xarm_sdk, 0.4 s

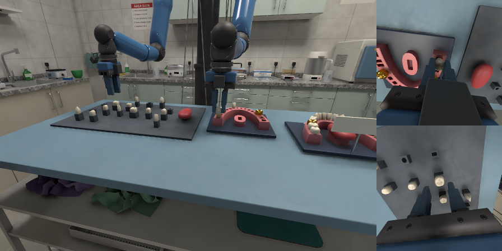R 480 -334 996, 0 0 -100, -100 0 0, 38. L 576 137 975, 0 0 -100, -7 -100 0, 20. Base. Camera 1162 164 1151, -90 -21 -38, -23 97 0
right.set_servo_cartesian([480.5, -333.8, 996.0, 179.8, 0.1, -89.8])
right.set_gripper_position(340)
left.set_servo_cartesian([576.3, 136.5, 975.3, -179.9, -0.1, -4.2])
left.set_gripper_position(180)
base.move(0.0, 0.0, 0.0)

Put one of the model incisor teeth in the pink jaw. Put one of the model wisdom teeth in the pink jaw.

right.set_servo_cartesian([480.3, -333.9, 996.0, 179.8, 0.1, -89.8])
left.set_servo_cartesian([575.1, 136.2, 970.5, -179.9, -0.1, -4.2])
left.set_gripper_position(0)
base.move(-0.1, -0.1, 0.0)
